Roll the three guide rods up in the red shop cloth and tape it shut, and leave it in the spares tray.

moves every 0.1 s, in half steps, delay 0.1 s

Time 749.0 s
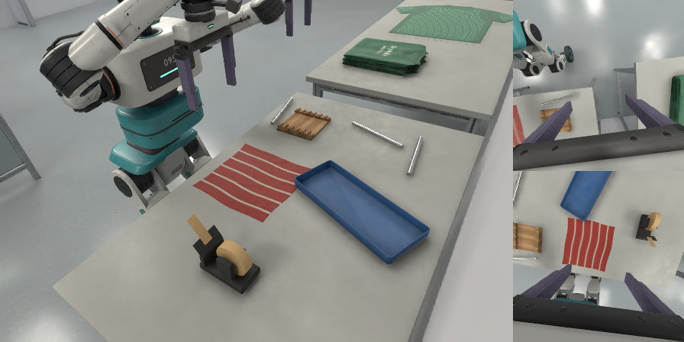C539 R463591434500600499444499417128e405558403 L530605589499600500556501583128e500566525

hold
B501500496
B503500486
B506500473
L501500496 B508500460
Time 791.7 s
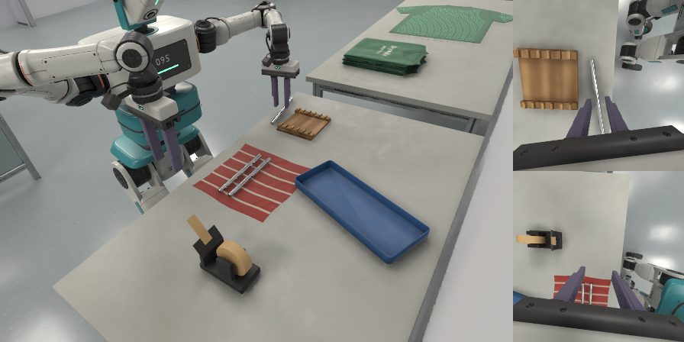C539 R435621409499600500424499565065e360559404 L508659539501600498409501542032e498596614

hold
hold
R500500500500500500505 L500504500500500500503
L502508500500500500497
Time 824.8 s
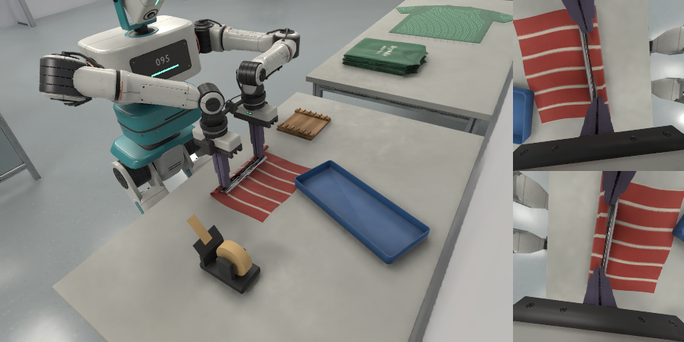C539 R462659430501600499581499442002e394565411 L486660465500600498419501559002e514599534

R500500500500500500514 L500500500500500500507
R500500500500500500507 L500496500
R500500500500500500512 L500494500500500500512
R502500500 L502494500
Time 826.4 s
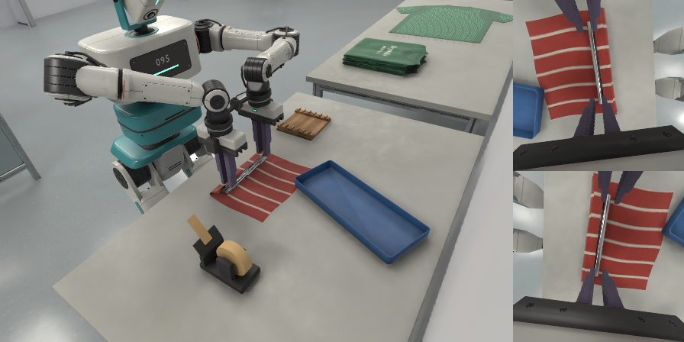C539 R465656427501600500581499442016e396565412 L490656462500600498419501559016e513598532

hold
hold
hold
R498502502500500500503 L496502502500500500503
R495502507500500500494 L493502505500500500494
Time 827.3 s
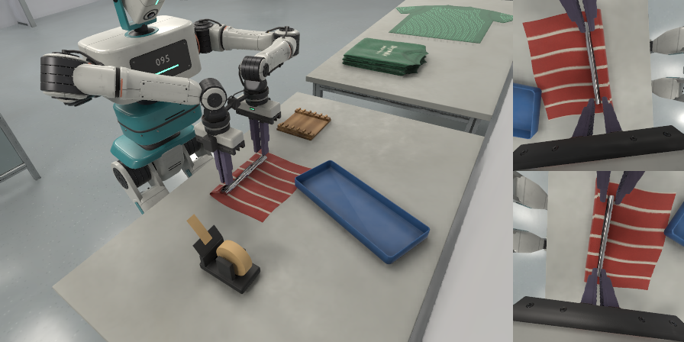C539 R463655429501600499581499442007e395564411 L488656464500600499419501559019e514598533

R485504512 L483504510
R485504512 L485504508
R487506510 L487506508
R491508507 L489506507
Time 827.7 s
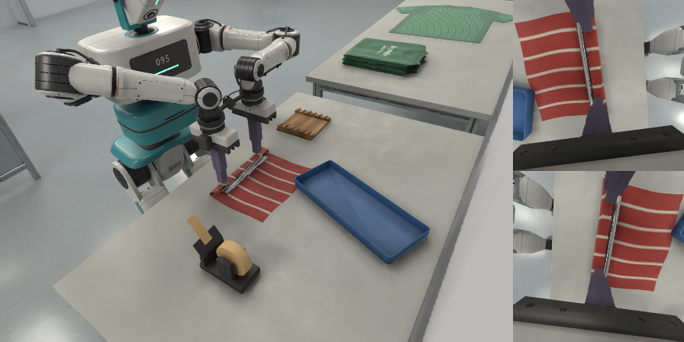C539 R460656431501600499581499442000e393563411 L485657466500600499419501559000e514598534

R493510505 L493510505
R494512503 L494512503
R496512502 L496512501
R498508502 L498508502
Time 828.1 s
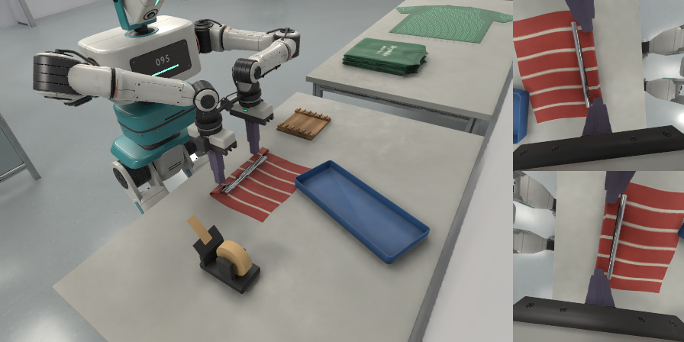C539 R458658432501600499581499441000e392564410 L483659467500600499419501559000e514599534

L500504502
L500502500
hold
R500502500
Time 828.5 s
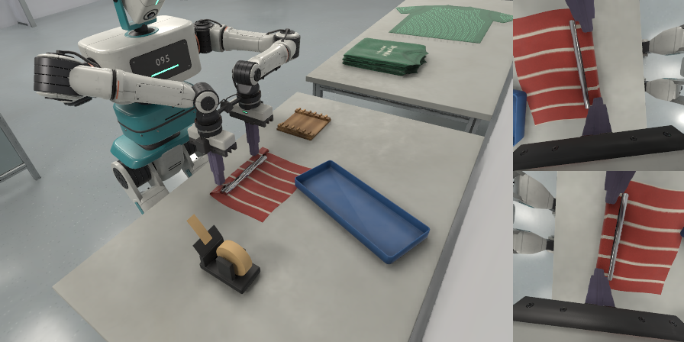C539 R458659433501600499581499442000e392564410 L483660467500600499419501559000e514600534

hold
R500500500
hold
R500500500
R500502500 L500502500
R500504500 L500504500
R500504500
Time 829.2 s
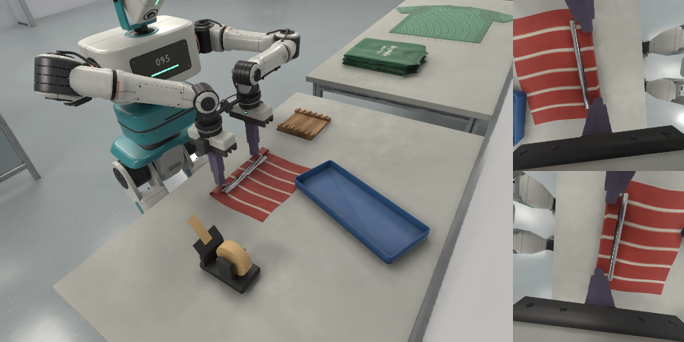C539 R458660433501600499581499442000e393564410 L483660467500600499419501559000e514600534

R500504500 L500504500
R500504500
R502504500 L502504500
R504504498 L506504497
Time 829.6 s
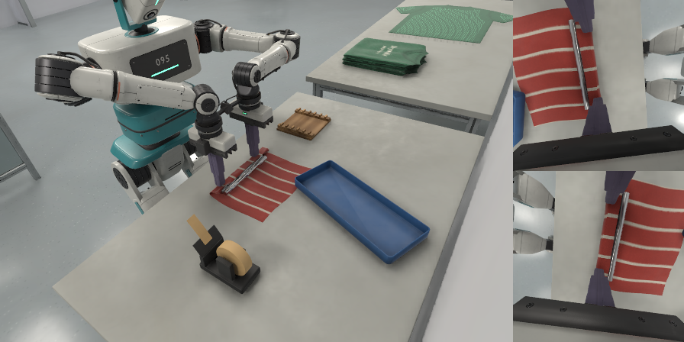C539 R458660433501600499581499442000e393565410 L482661467500600499419501559000e514600534

R505504495 L507504495
R507504495 L507504495
R507504493 L509504495
R509502493 L509504493
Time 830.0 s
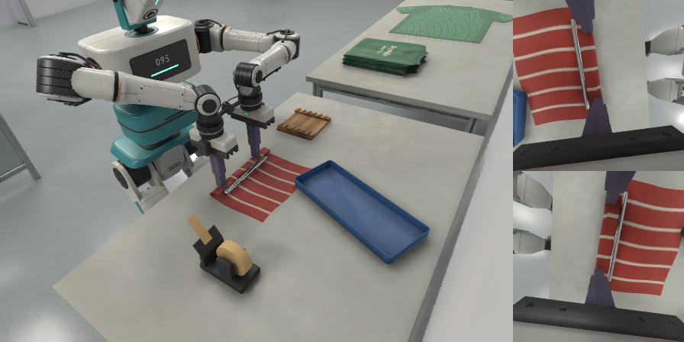C539 R459661432501600499581499442000e394565410 L484661466500600499419501559000e514600534

R509504493 L509504493
R509504493 L509504495
R507502493 L509502495
R507502495 L509504495
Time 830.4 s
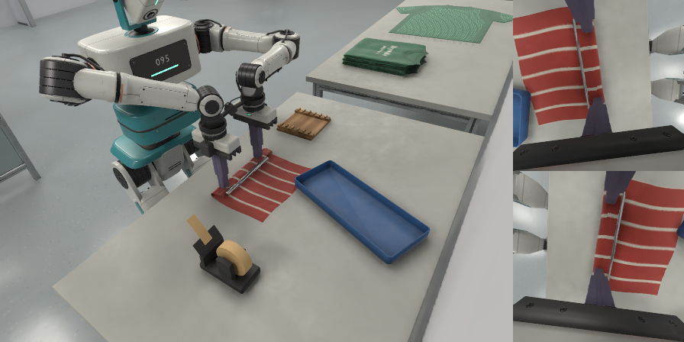C539 R461661430501600499581499441000e394566410 L486661465500600499419501559000e514600534

R509504493 L509504495
R509504493 L509502493
R507502493 L509504493
R507502493 L509504495
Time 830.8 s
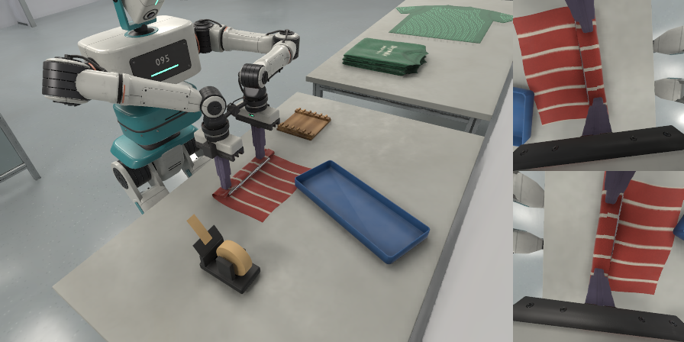C539 R463661429501600499581499441000e395567411 L487661464500600499419501559000e514600533

R509504493 L509502495
R509504495 L507502495
R507502495 L505504495
L505504495
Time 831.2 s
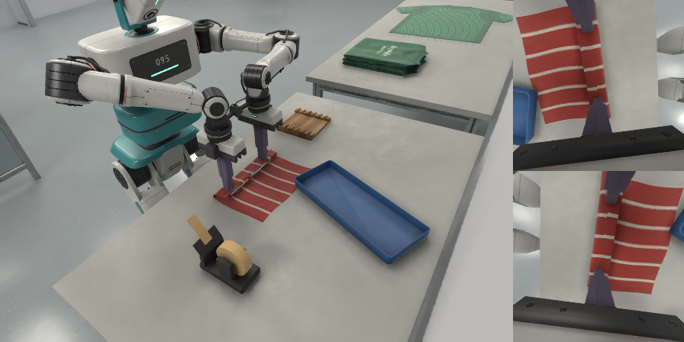C539 R464661428501600499581499442000e396567411 L489661462500600499419501559000e513600533

R502502498
hold
hold
hold
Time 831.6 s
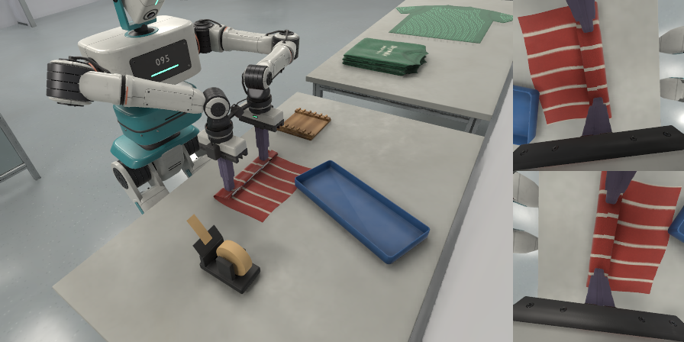C539 R465661427501600499581499442000e397568411 L490661462500600499419501559000e513600532

hold
R502502500
R504504498 L502502498
R505502495 L506502497
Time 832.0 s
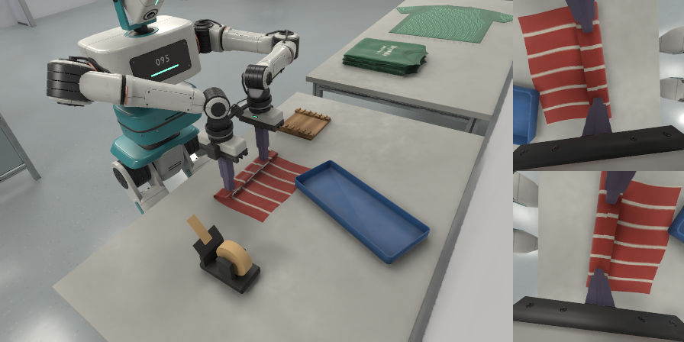C539 R465661427501600499581499442000e397568411 L490661462500600499419501559000e513600532

R507502495 L507504495
R509504493 L507504493
R509504493 L509504495
R507504493 L509504495
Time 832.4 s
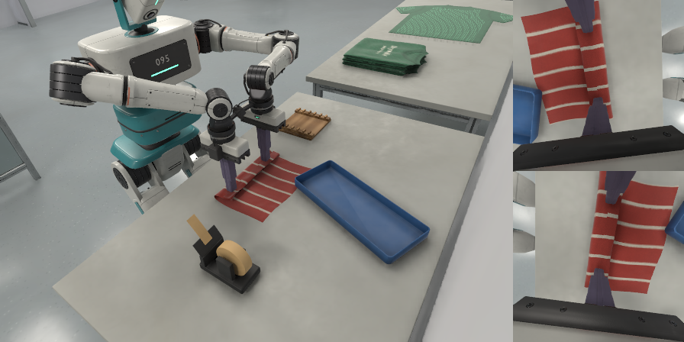C539 R467661426501600499581499442000e398568411 L491661461500600499419501559000e513600532

R509502493 L509504493
R509504493 L509502493
R509504493 L509504495
R507502495 L507504495
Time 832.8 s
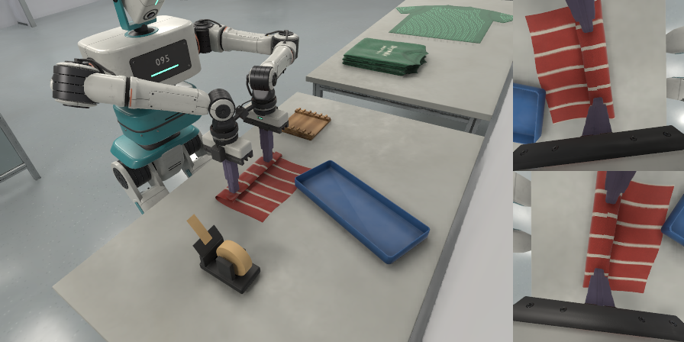C539 R469661425501600499581499442000e399569412 L493661459500600499419501559000e513600531

R507502495 L507502495
R509504493 L509504493
R509504493 L509504493
R507502495 L507502495
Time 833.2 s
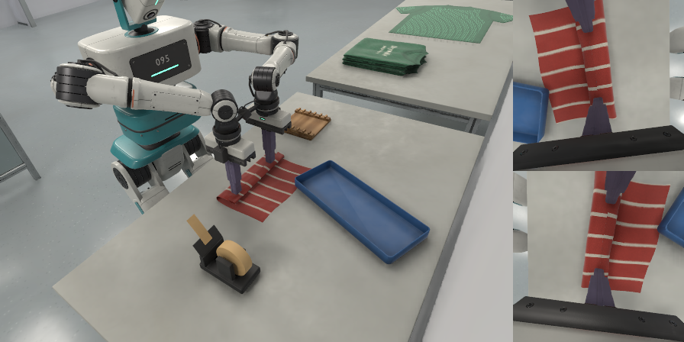C539 R470661423501600499581499442000e400570412 L495661458500600499419501559000e512600530

R505502495 L505502495
R505504495 L504504498
hold
L502502500
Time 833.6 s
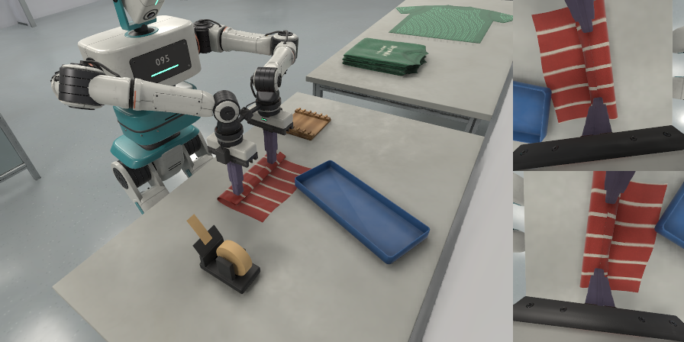C539 R471661423501600499581499442000e401571412 L496661457500600499419501559000e512600530

R500502500
hold
hold
hold
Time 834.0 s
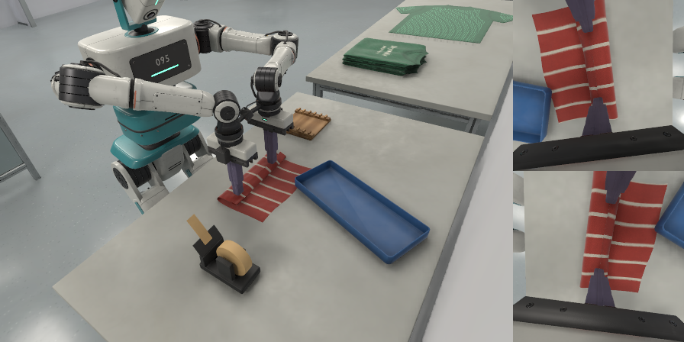C539 R471661423501600499581499442000e401571412 L496661457500600499419501559000e512600530

hold
hold
hold
hold
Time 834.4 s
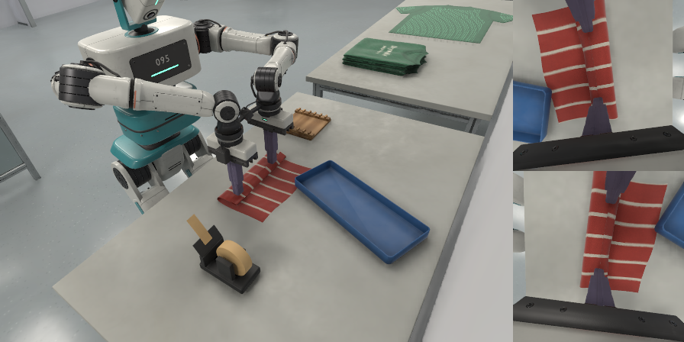C539 R471661423501600499581499442000e401571412 L496661457500600499419501559000e512600530

hold
hold
R498504502 L498504502
R494502503 L494504503
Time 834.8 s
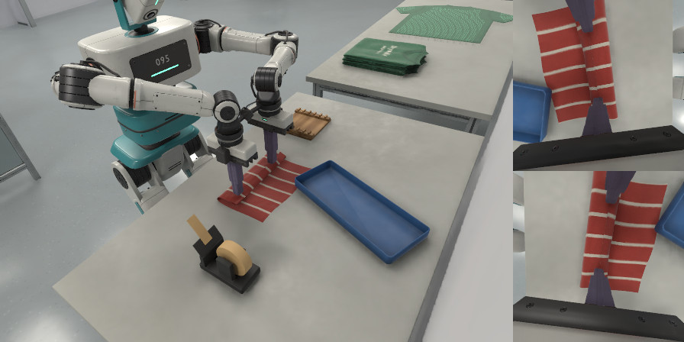C539 R471661423501600499581499442000e401571412 L496661457500600499419501559000e512600530

R493502505 L493502505
R493504505 L491504507
R491504505 L491504507
R491502505 L491502505
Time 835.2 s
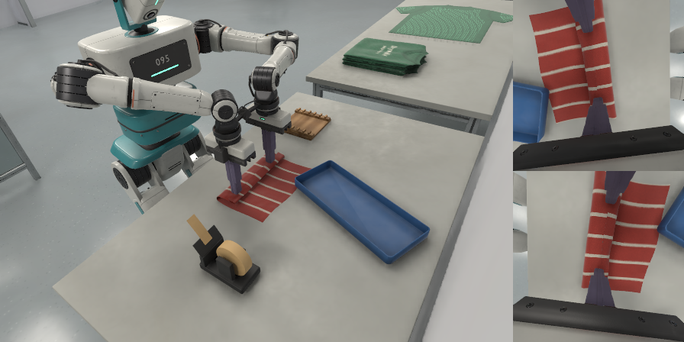C539 R470661424501600499581499442000e400570412 L495661458500600499419501559000e512600530

R491504505 L491504505
R493504505 L493504505
R495502505 L495502505
R496502502 L496502502
